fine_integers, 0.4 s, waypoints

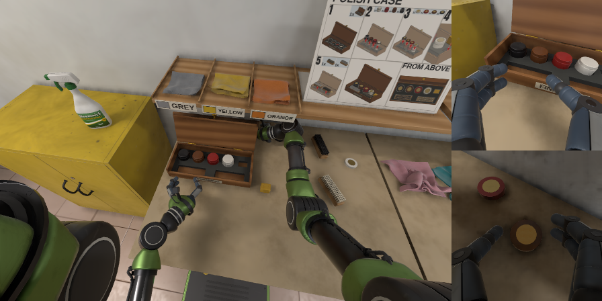R 768 -53 834, 69 34 -64, 54 -83 14, 69, tips 0 -44 145, 12 42 147, -12 43 147. L 403 214 890, 92 21 -33, 22 -98 1, 56, tips 0 37 145, 12 -36 147, -12 -36 147. Base. Camera 105 11 1531, 59 9 -80, 14 -99 0
76761,-5315,83394,-26090,-8653,-12687,6907,0,-4366,14543,1151,4235,14681,-1152,4267,14672,40282,21360,89005,-24466,-2779,-17447,5601,0,3716,14540,1151,-3558,14657,-1152,-3633,14658,0,0,0

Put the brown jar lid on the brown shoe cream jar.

76959,-5164,81906,-26087,-8659,-12696,6963,0,-4393,14544,1151,4271,14683,-1152,4303,14673,40299,21353,88999,-24468,-2786,-17453,5563,0,3665,14545,1151,-3546,14648,-1151,-3678,14640,-5,4,-1
